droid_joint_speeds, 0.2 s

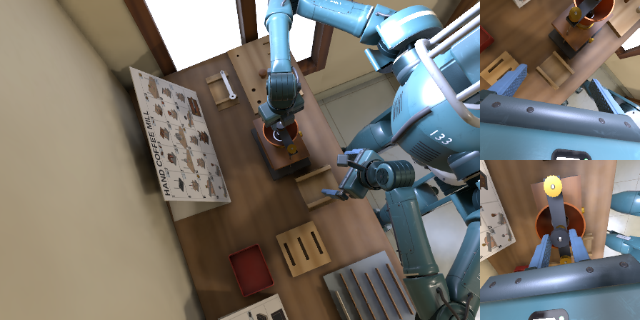R joints 94 49 -81 117 -82 100 -26, 395 -182 219, 0 0 -100, -100 -9 0, 33. L joints 99 37 -83 139 -98 73 -129, 317 17 238, 28 -41 -87, -82 -58 0, 110. Torso joints 380. Base. Camera 576 215 1241, -3 -31 -95, -93 37 -9

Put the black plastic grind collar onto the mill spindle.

[-0.03, 0.01, -0.02, 0.01, -0.04, -0.03, 0.00, 0.76, 0.00, 0.00, 0.00, 0.00, 0.00, 0.00, 0.00, 0.00, 0.000, 0.000, 0.000, 0.00]
